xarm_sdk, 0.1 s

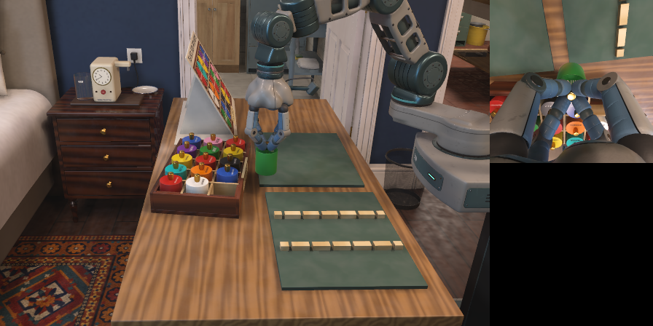R 574 68 141, 0 1 -100, 78 63 1, 8, tips 0 -14 156, 13 0 155, 0 14 155, -14 0 155. Base. Camera 684 1111 585, -5 -90 -43, -100 4 2
arm.set_servo_cartesian([573.8, 67.6, 141.0, 179.7, -0.8, 128.8])
arm.set_gripper_position(45)
arm.move_thumb(0.0, -13.7, 155.5)
arm.move_index(13.3, 0.0, 154.9)
arm.move_middle(0.0, 13.8, 154.9)
arm.move_ring(-13.8, 0.0, 155.2)
base.move(0.0, 0.0, 0.0)

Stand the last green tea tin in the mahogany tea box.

arm.set_servo_cartesian([596.5, 106.2, 139.9, 179.3, -0.5, 127.8])
arm.set_gripper_position(0)
arm.move_thumb(0.0, -6.7, 152.1)
arm.move_index(0.4, -1.0, 147.3)
arm.move_middle(0.0, 1.3, 148.0)
arm.move_ring(-0.8, -1.0, 148.2)
base.move(-0.1, 0.0, 0.0)
